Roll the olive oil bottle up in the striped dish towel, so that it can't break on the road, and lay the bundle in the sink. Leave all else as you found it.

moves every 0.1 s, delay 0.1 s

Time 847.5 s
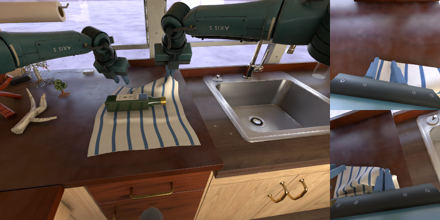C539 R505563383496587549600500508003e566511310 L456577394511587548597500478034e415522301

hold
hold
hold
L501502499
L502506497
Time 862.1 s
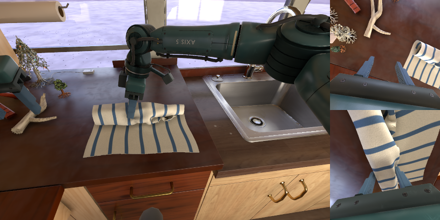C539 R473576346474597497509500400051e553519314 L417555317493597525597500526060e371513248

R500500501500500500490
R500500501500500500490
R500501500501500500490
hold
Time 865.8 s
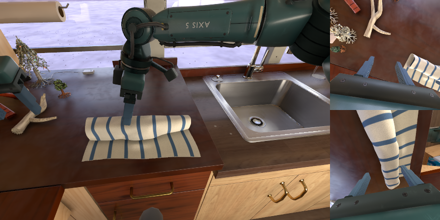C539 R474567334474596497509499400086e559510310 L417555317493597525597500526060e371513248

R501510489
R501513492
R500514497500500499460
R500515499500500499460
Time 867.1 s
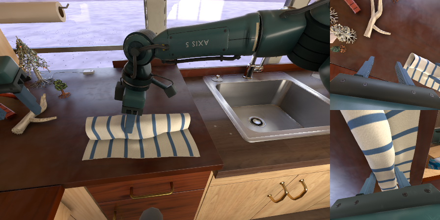C539 R474576330474597498508500400050e559513311 L417555317493597525597500526060e371513249

R501499499507499500500
R501498496516499501500
R501496492526500503500
R502496489533500503500
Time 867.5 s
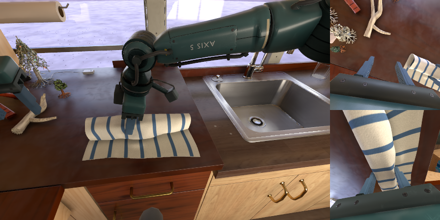C539 R474576329473595514508517402050e560509310 L417555317493597525597500526060e371513248

R502498487536500503500
R502500486537499503500e473472481
R502502487536499503500
R502504489533500503500
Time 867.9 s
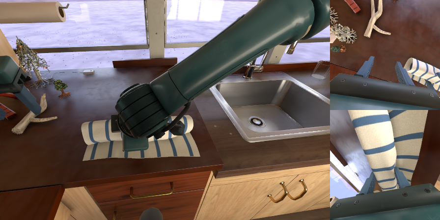C539 R475574324469571563507568427050e555493301 L417555318493597525597500526060e371513249

R500504491525500503500
R500504494516500502510e467507497
R500504498508500500509e480505497
hold
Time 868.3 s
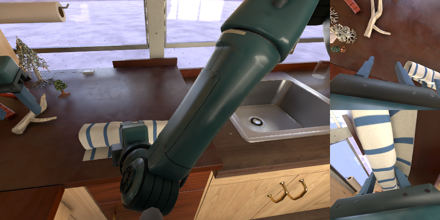C539 R475575320466544583504589454054e538494299 L417555317493597525597500526060e371513249

R500504501499501499500
R500503500499501500511
R500500496
R501497490497500499520
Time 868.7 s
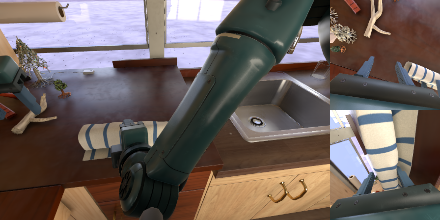C539 R475574320466542584503590456065e536494298 L417555317493597525597500526060e371513249

R501494485492500498500
R502492483485501497512
R501489492477503494500
R500487503470505491500
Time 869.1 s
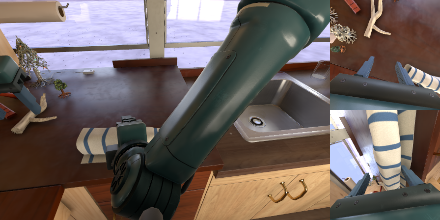C539 R476571314469556577506582443087e541491297 L417555317493597525597500526060e371513248

R498488508466505489500
R497490508465505488500
R498495506465504488500
R499499505465504489500
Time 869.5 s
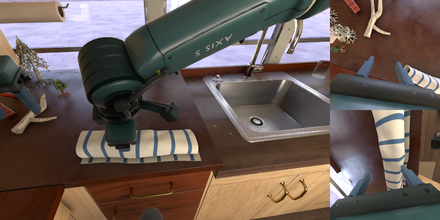C539 R475566317486591540511542410087e553491299 L417555317493597525597500526060e371513248

R500501504471504490500
R499502502478503492500
R499501501488501496500
R500500500496500499500
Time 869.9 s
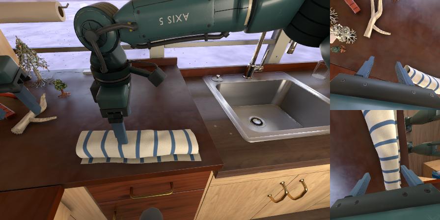C539 R475567318499600501509501400087e549502306 L417555317493597525597500526060e371513248

R501500500
hold
R500502500500500500503
R500509497
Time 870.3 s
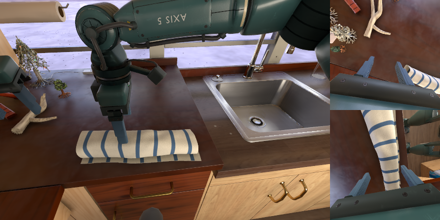C539 R475567318500600500509500400087e549503307 L417555317493597525597500526060e371513248

R501518493
R501524494
R500526497
R500525499500500500497
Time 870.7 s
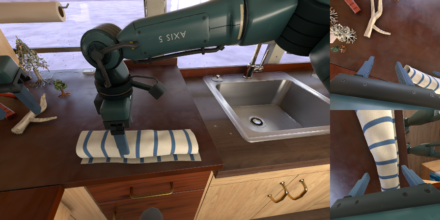C539 R475575316500600500509500400090e548506308 L417555317493597525597500526060e371513248

R500522499
R500513500
hold
hold
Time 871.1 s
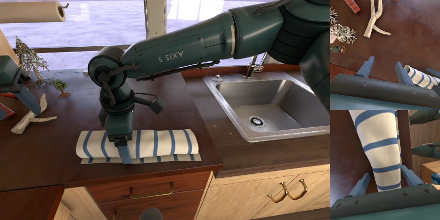C539 R475582316500600499509499400087e548509310 L417555317493597525597500526060e371513248

R500500500500500500460
R500500500500500500460
R500500500500500500460
R500500500501500500460
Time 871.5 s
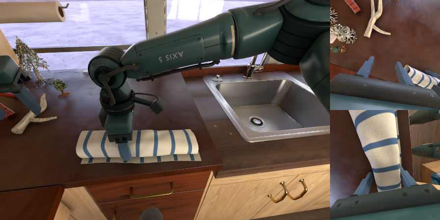C539 R475582316500600499509499400065e548510310 L417555317493597525597500526060e371513248

R500500500501500500460
R500500500500500500490
R500500500500500500490
R500500501500500500490
R499500500500500500490
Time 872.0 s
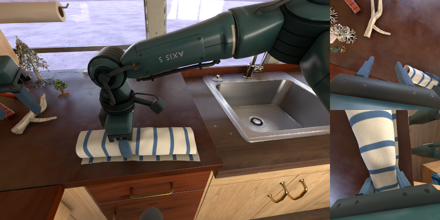C539 R476582316500600500509500400051e548509310 L417555317493597525597500526060e371513248

hold
R500500500
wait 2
R500485500
R501469501
R506456505
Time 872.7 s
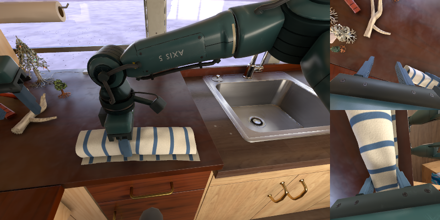C539 R476580316500600500509500400051e548508309 L417555317493597524597500526060e371513248

R514451511
R527460520e524485493
R538474529e532492495
R544488533
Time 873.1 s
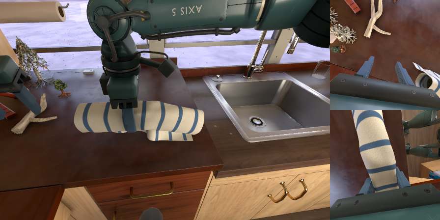C539 R482562321500600500509500400051e555502306 L417555317493597525597500526060e371513248

R547496535
R547500535500501499500
R547500535
R548500535
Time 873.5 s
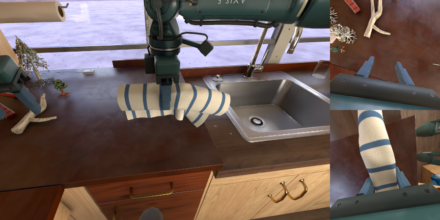C539 R502559336500600499509499400051e571504306 L417555317493597525597500526060e371513248

R547500535501500500500e524507496
R547500535e520507496
R547499535e516508498
R546500535e512508499
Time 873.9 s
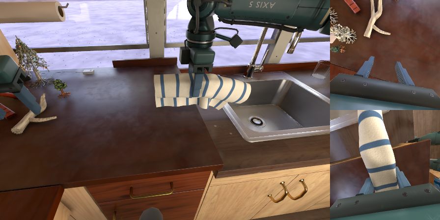C539 R523560351500600500508500400051e582508304 L417555317493597525597500526060e371513248

R545500533
R535500525500501499500
R523499517
R510498509
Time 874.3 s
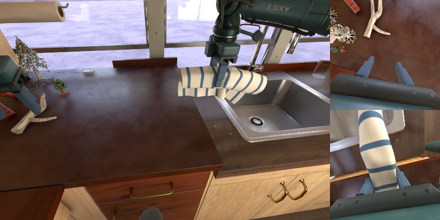C539 R542561364500600499508499400051e586512304 L417555317493597525597500526060e371513248

R503498503
hold
hold
hold
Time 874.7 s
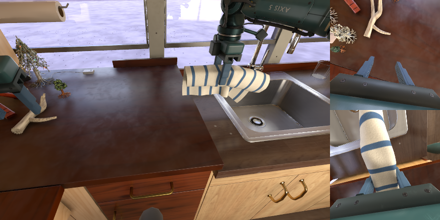C539 R545561367500600499508499400051e586513305 L417555317493597525597500526060e371513248

R499498499
hold
R499497499
hold
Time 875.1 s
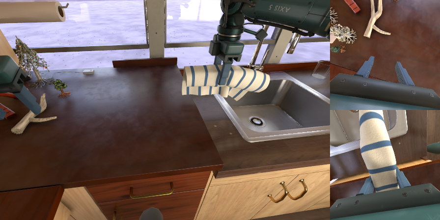C539 R545561367500600500508500400051e586513305 L417555317493597525597500526060e371513248

hold
hold
hold
B500498500
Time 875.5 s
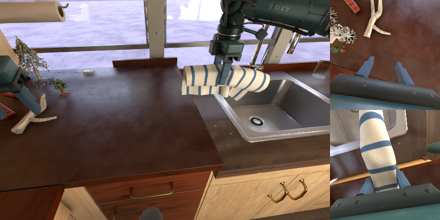C539 R545561367500600500508500400051e586513305 L417555317493597525597500526060e371513248

B500495500
B500491501
B499487501
B499483501
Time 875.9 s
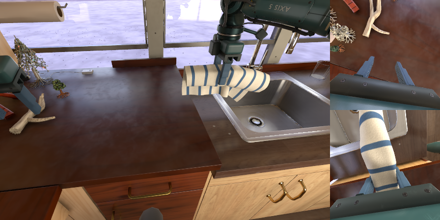C539 R545561367500600500508500400051e586513305 L417555317493597525597500526060e371513248

B499480501
B500477501
B500474501
B499471502
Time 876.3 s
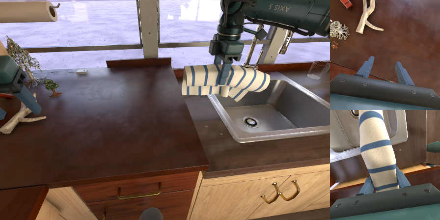C539 R545561367500600500508500400051e586513305 L417555317493597525597500526060e371513248

B499468502
B499467502
B499466502
B499464502
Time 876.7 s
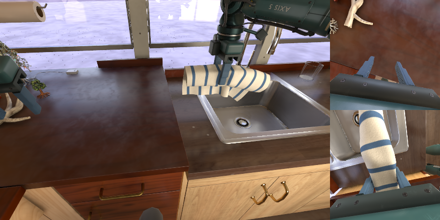C539 R545561367500600500508500400051e586513305 L417555317493597525597500526060e371513248

B499462502
B499462502
B499462503
B499463503
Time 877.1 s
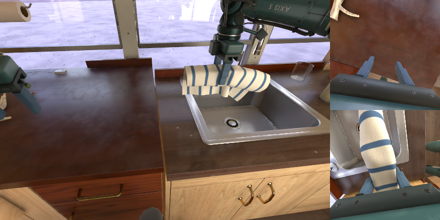C539 R545561367500600500508500400051e585513305 L417555317493597525597500526060e371513248

B498463502
B498463502
B499465502
B499467502
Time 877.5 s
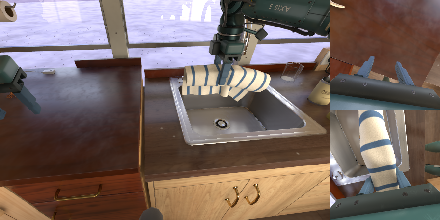C539 R545561367500600500508500400051e586513305 L417555317493597525597500526060e371513248

B499469502
B499471502
B500474501
B500476501
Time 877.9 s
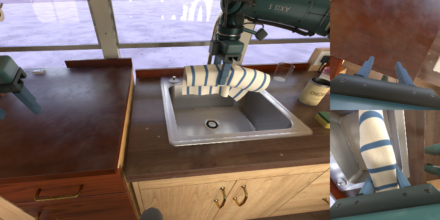C539 R545561367500600500508500400051e585513305 L417555317493597525597500526060e371513248

B499479501
B499483501
B499487501
B500490501
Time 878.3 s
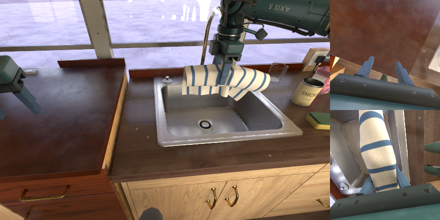C539 R545561367500600500508500400051e585513305 L417555317493597525597500526060e371513248

B500494501
hold
hold
hold
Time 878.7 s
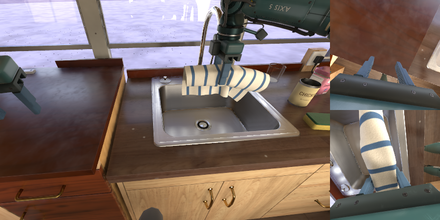C539 R545561367500600500508500400051e585513305 L417555317493597524597500526060e370513248

hold
hold
hold
hold
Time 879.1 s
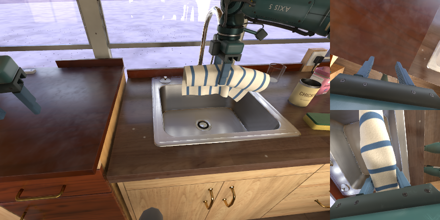C539 R545561367500600500508500400051e585513305 L417555317493597525597500526060e371513248

hold
hold
hold
hold
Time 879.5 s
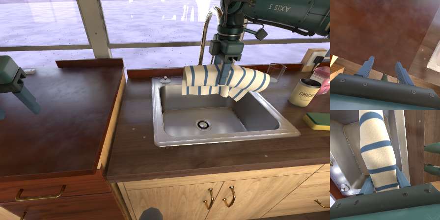C539 R545561367500600500508500400051e586513305 L417555317493597525597500526060e371513248

R500512500
R501528500
R502544501501500500500
R502552501
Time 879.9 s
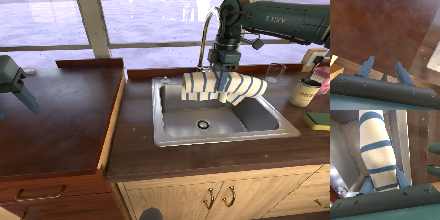C539 R545569367500600500508500400051e587515305 L417555317493597525597500526060e371513248

R502556501
R502555501501500501500
R502556501e502523504
R501555501501500500500e498521504
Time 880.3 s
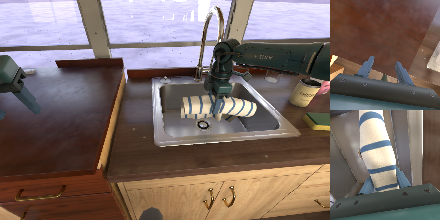C539 R546595367500600502507502400051e590526307 L417555317493597525597500526060e371513248

R501556502501500500500e494523506
R501552503501500500500e493526506
R501543507502500500500e493523504
R499535511503500501500
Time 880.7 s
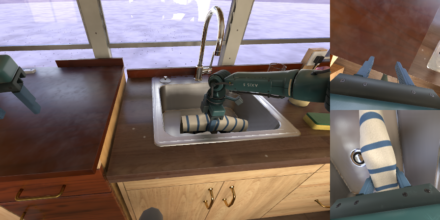C539 R547619369500600503507503400051e588537309 L417555317493597525597500526060e371513248

R499527517504500501500
R498523520504500500500
R498518522505500500500
R497515521505500500500
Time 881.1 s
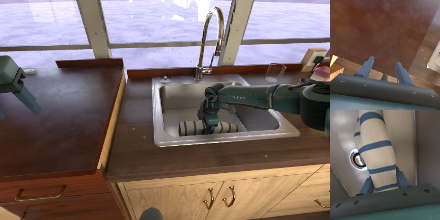C539 R546632376499600509507509401050e582546312 L417555317493597525597500526060e371513248

R498513521505500500500
R498512520505500501500
R499511516504500501500
R499510512502500500500
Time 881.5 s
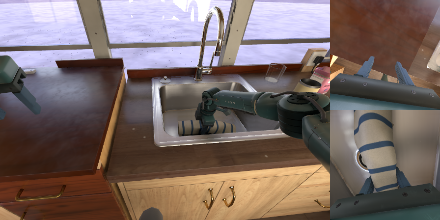C539 R546639385498599516507516402050e574553313 L417555317493597524597500526060e371513248

R499510510
R499510508
R499506504
R499502501
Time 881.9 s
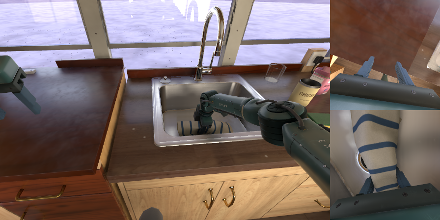C539 R546643389499599517507517402050e565560314 L417555317493597525597500526060e371513248

hold
hold
R500499500500500500500
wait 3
R500499500
hold
hold
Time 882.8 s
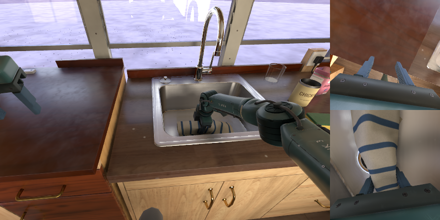C539 R546643389499599517507517402050e564560314 L417555317493597525597500526060e371513248

hold
R500499500500500500530
R500500500
hold
hold
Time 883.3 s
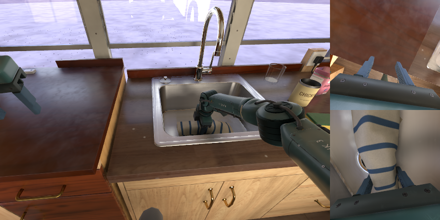C539 R546643390499599517507517402065e564560314 L417555317493597525597500526060e371513248

hold
hold
hold
R500491499
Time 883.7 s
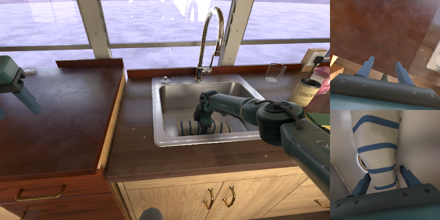C539 R546643389499599517507517402080e564560314 L417555317493597525597500526060e371513248

R500478496501500500500
R501464492
R501454487499500500500
R502448483497500500500
